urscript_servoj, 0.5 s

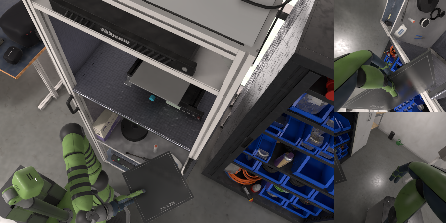R joints -73 21 -12 42 -40 109 39, 360 12 812, 0 0 -100, 100 0 0, 118, tips 15 -28 141, 23 110 144, 6 110 144. L joints 10 -21 58 114 -53 97 -87, 337 253 686, 59 81 5, -4 -4 100, 10, tips 15 -30 147, 23 -54 144, 6 -54 144. Torso joints 369. Camera 453 82 1891, -15 42 -90, 88 46 7
servoj([-1.2767, 0.3660, -0.2049, 0.7388, -0.6931, 1.9065, 0.6856]) # right
rq_move(0) # right
set_thumb([0.015, -0.028, 0.141]) # right
set_index([0.023, 0.110, 0.144]) # right
set_middle([0.006, 0.110, 0.144]) # right
servoj([0.1820, -0.3647, 1.0172, 1.9857, -0.9185, 1.6947, -1.5194]) # left
rq_move(234) # left
set_thumb([0.015, -0.030, 0.147]) # left
set_index([0.023, -0.054, 0.144]) # left
set_middle([0.006, -0.054, 0.144]) # left
set_torso([0.369])

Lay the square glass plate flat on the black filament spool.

servoj([-1.2770, 0.3628, -0.2044, 0.7455, -0.6933, 1.9038, 0.6884]) # right
servoj([0.1866, -0.3645, 1.0247, 1.9901, -0.9268, 1.6935, -1.5143]) # left
rq_move(255) # left
set_thumb([0.016, -0.040, 0.147]) # left
set_index([0.021, -0.044, 0.140]) # left
set_middle([0.006, -0.047, 0.141]) # left
set_torso([0.318])
